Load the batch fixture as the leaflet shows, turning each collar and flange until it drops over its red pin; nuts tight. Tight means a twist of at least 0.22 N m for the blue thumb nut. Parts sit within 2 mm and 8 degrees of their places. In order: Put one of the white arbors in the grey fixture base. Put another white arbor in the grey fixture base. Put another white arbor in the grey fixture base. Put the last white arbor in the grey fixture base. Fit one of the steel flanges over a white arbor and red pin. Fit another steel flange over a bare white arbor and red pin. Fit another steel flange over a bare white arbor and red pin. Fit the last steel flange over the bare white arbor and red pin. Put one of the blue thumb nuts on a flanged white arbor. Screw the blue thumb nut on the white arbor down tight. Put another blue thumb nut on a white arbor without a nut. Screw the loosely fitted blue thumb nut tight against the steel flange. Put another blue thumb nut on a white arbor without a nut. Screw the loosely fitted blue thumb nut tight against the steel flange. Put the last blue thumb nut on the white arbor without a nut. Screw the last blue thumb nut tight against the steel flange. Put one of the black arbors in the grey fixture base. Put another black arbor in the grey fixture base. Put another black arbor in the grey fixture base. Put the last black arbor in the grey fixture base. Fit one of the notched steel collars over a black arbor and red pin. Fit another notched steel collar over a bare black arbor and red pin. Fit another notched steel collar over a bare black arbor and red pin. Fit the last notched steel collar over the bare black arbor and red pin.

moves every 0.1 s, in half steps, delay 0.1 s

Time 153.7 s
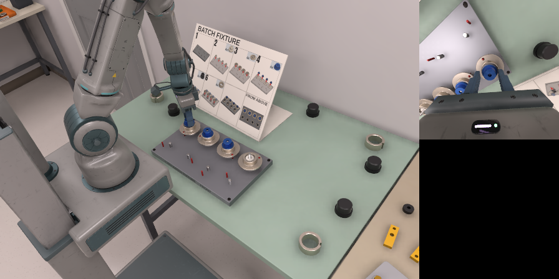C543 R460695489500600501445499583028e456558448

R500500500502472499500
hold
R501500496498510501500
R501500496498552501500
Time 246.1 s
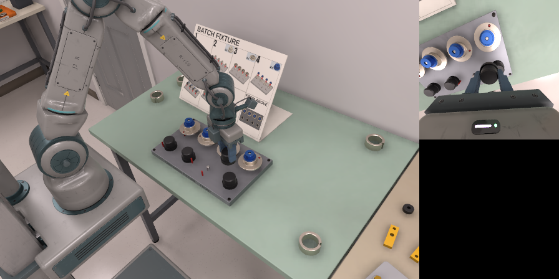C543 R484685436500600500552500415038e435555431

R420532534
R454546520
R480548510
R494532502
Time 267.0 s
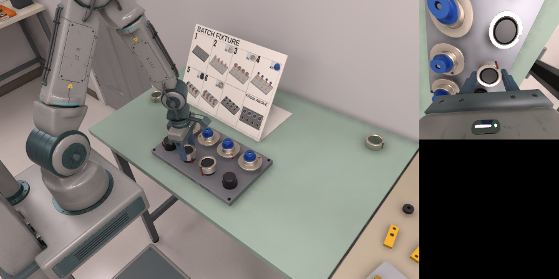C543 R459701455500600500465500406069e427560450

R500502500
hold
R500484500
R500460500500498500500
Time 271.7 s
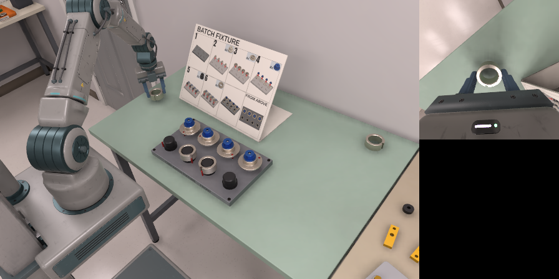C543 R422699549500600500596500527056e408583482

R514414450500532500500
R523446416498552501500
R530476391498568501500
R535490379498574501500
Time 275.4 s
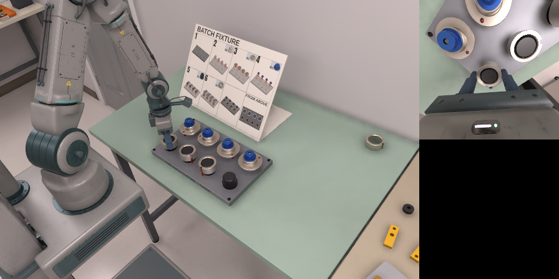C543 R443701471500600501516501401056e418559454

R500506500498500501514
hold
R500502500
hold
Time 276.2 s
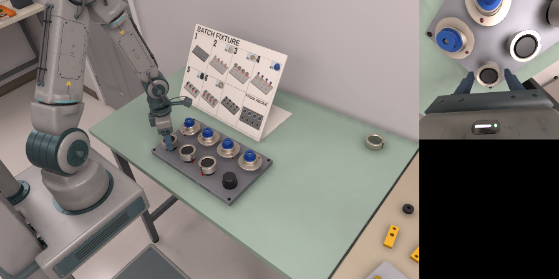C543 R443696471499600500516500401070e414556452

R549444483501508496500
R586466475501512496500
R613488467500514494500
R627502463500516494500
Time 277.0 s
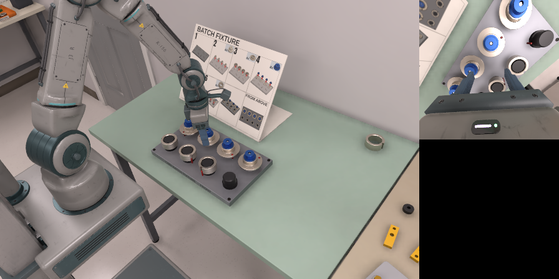C543 R483688458507600500497500400070e429559447

R626502461500518492500
R628500460500518492500
R628500460500518492500
R628500460500518492500
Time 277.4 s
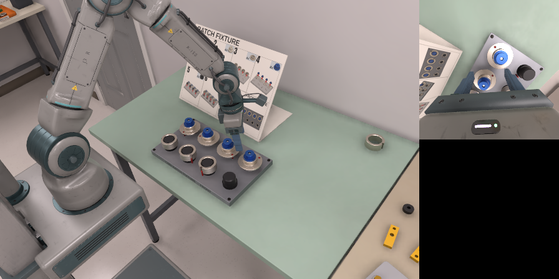C543 R510689449512599498484500401070e443568448

R628500460499518490500
R628500460497516490500
R628502460498516492503
R627502458498518492500
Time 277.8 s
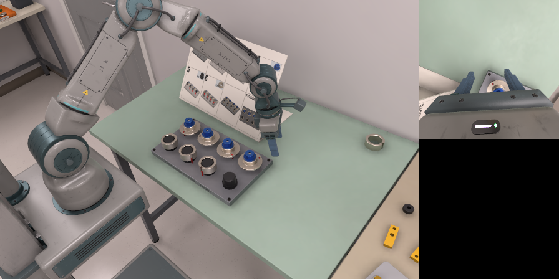C543 R536689440517598495472500404070e457580446

R627500458498518492500
R628500460497518490500
R626502461497518490500
R612516463498516492500
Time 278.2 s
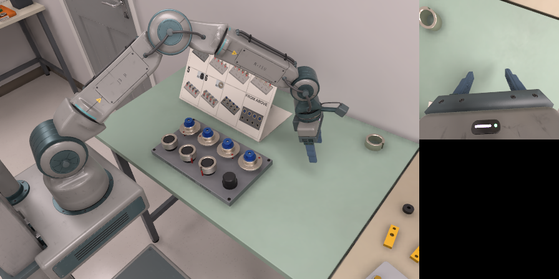C543 R566689429522597489458499409073e472598441

R593532469498512494500
R557546481
R526550495501504496500
R505534503
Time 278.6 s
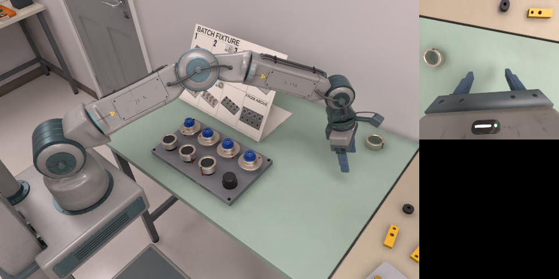C543 R579696424523596487453499412073e481616434

R501512502
hold
hold
B504500500
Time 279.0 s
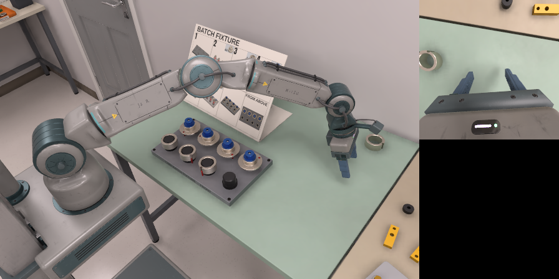C543 R579699425524596487452500412073e481616434

B514500500
B529500500
B544500499
B554500499
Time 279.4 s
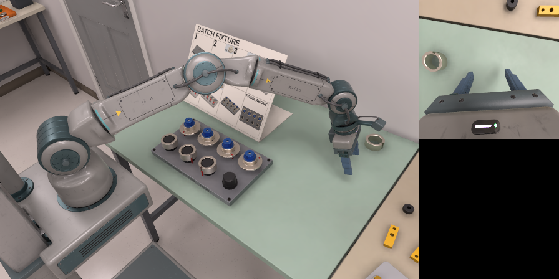C543 R584699430524596487452501412073e488616442

B559500499
B559500500
B554500500
B544500500
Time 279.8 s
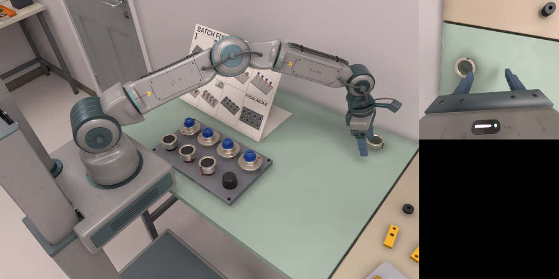C543 R604699450524596487452500412073e505616460

B530500499
B514500499
hold
hold
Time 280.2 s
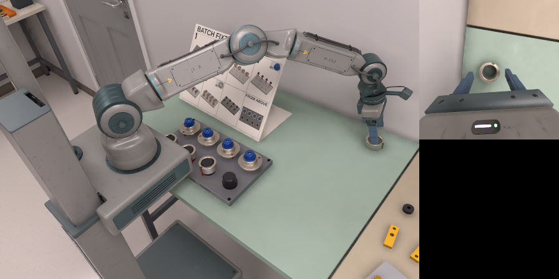C543 R609699456524596487452500412073e511616465

hold
hold
hold
hold
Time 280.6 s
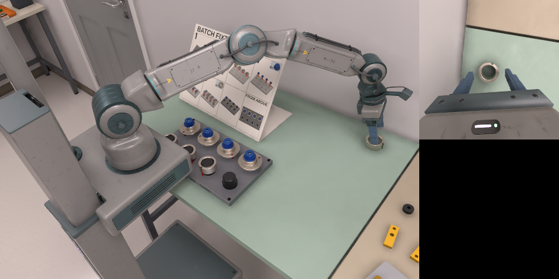C543 R609699455524596487452500412073e511616465

R499514502
R499530504
R499538504
R501534502
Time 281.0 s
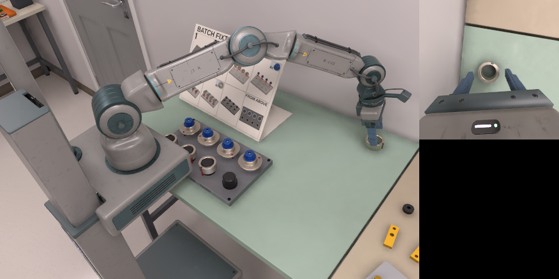C543 R609703456524596487452500412073e511619465

R498524501
R500512500500500500460
R500504500500500500460
R500502500500500500460
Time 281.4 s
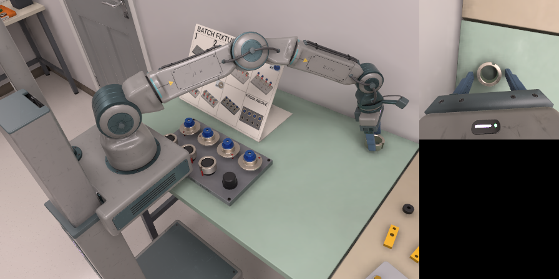C543 R609707456524596487452500412055e512621465

R500502500500500500490
R500498500500500500490
R500476500500500500490
R498450501
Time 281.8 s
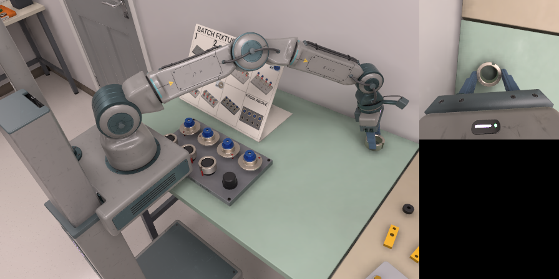C543 R609706456524596487452500412055e511620465

R493414498500496500500
R482398495500488500500
R457412488500466500500
R425444480500446500500
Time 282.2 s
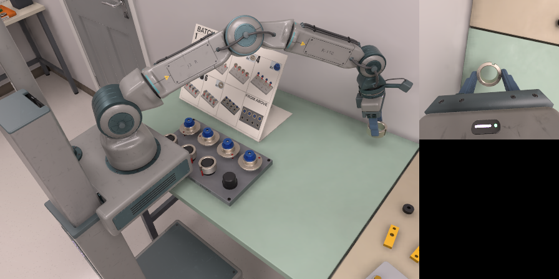C543 R602687454526596491468500405055e506603466

R403474474500432500500
R394488473500426500500
R390496474500424500500
R388498474501424502500
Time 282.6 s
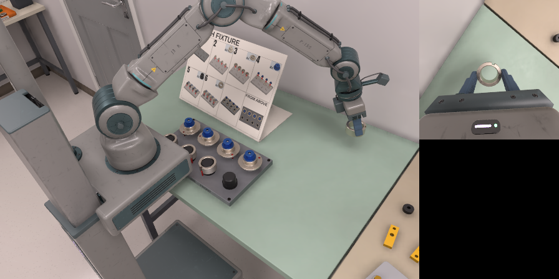C543 R583685449528596504513500401055e495578454

R388498473501422502500
R389498470502422501500
R388498468502422499500
R388498468500422500500
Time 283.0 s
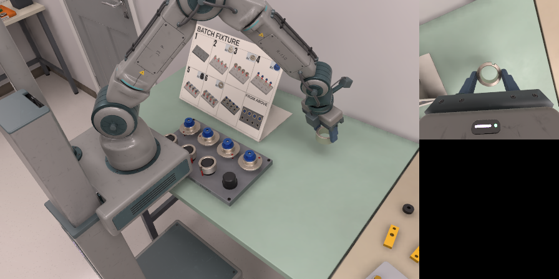C543 R560685444522596518564500423055e486565434

R387498469500424500500
R387500469501424502500e459476439
R386500467501422502500
R388500466501422502500
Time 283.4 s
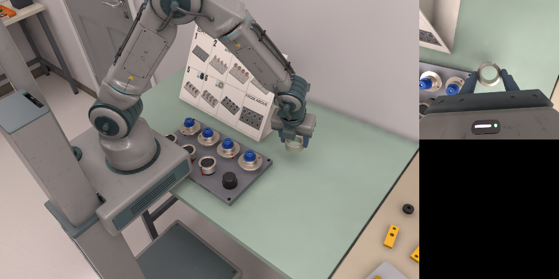C543 R533685437507596527597499476055e476559421

R387500464501424502500
R387500464502424501500
R387500464502424501500
R387500464501424502500
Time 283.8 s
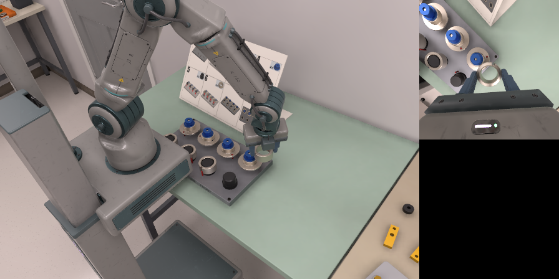C543 R512685431494596527597499524055e467555413

R394504465500428500500
R405512467500434500500
R435528477501456502500
R467538489501478502500
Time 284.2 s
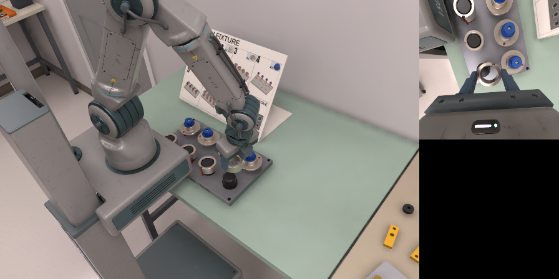C543 R493688426483596522577499564055e462554410

R490528495501492502500
R497510497
hold
hold
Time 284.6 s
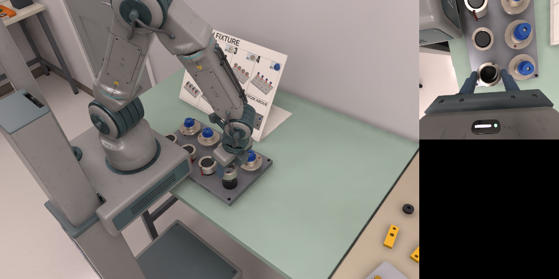C543 R491692425481596521574500567055e465556409

R501500498498500499500
R503502495
R500504494498500499500
R500506494
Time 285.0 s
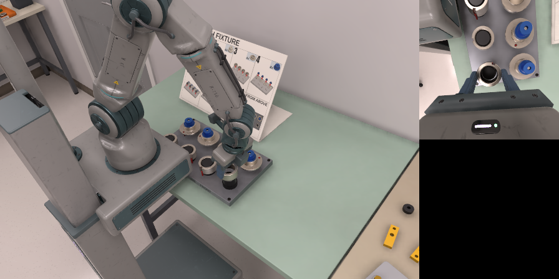C543 R491693424482596520574500567055e466556409

R501510496499502498500
R501516498
R500520500500500500500
R500522500
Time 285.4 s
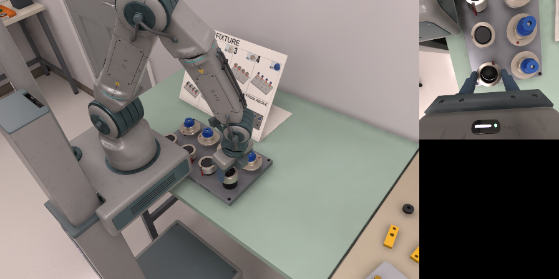C543 R492696423483597520575500567055e468558407

R500518500
R500516500
R500512500
R500508500
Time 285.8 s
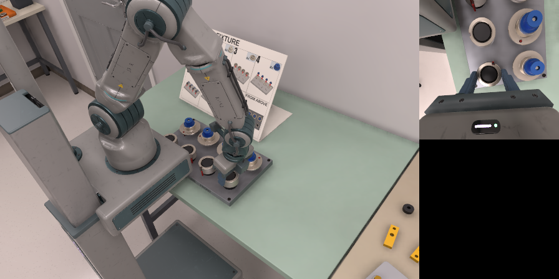C543 R492700423483597519574500567055e472560406

R500504500
hold
hold
R500504500500500500514
hold
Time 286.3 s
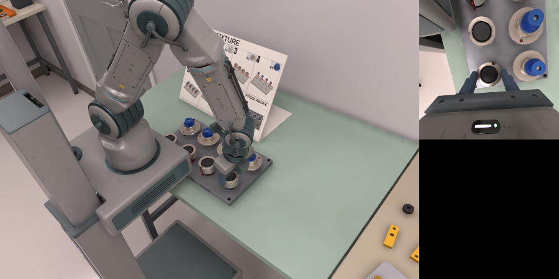C543 R492700423483597519574500567061e472561406

hold
hold
R500486500
R500464500
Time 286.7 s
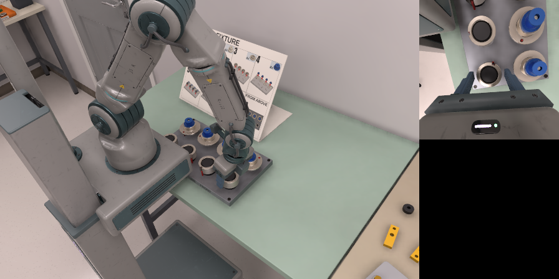C543 R492700423483597519574500567069e472560406

R498440513498506499504
R498420534497516497500
R496418564494526495508
R492428588490538495500
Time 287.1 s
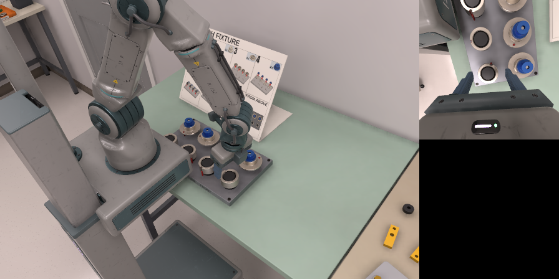C543 R492684430487597519581499558081e457550416

R491438603488544495509
R492440607488546495500
R492440607486548496508
R492442607486548496500
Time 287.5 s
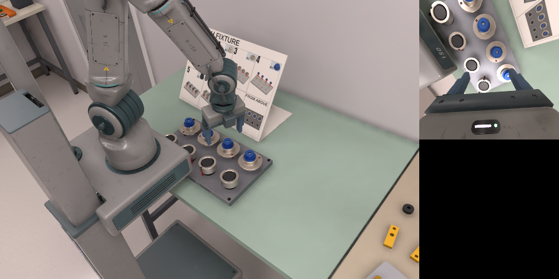C543 R490671452496599512596500529098e441543434

R492442607487546498508
R491442603487546500500
R493448590487542500504
R494460571491534498500
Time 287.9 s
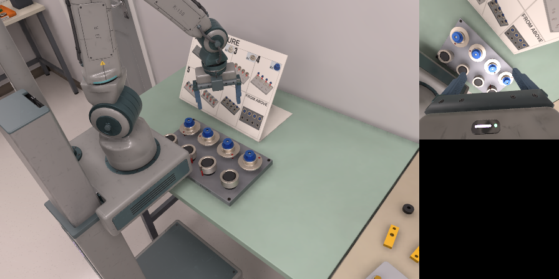C543 R489660472500600504600500500110e432542440

R496476545496520499500
R499490519498508501500
R501498502501502502500
hold
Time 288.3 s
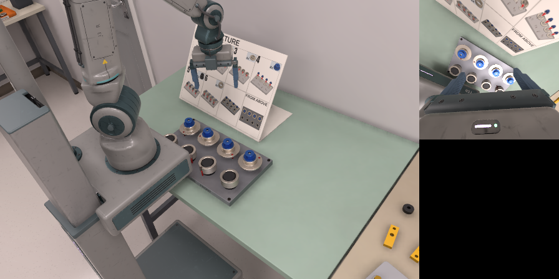C543 R488656480500600500599500487110e432542441

hold
hold
hold
hold
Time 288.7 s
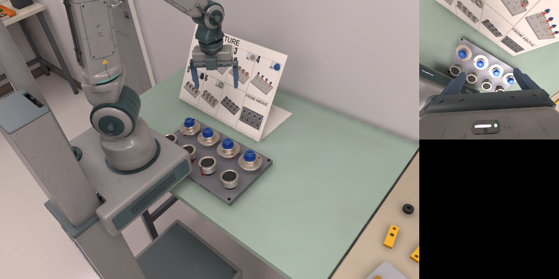C543 R488656480500600500599500487110e432542441

hold
hold
hold
hold
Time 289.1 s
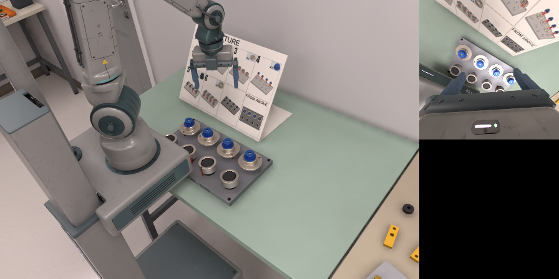C543 R488656480500600500599500487110e432542441

hold
hold
hold
hold
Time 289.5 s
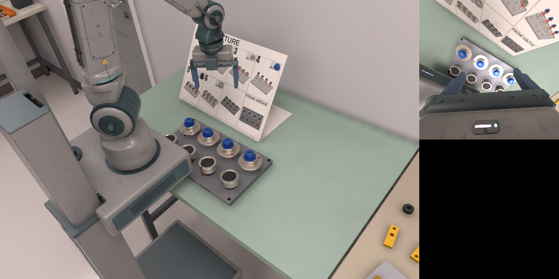C543 R488656480500600500599500487110e432542441

done
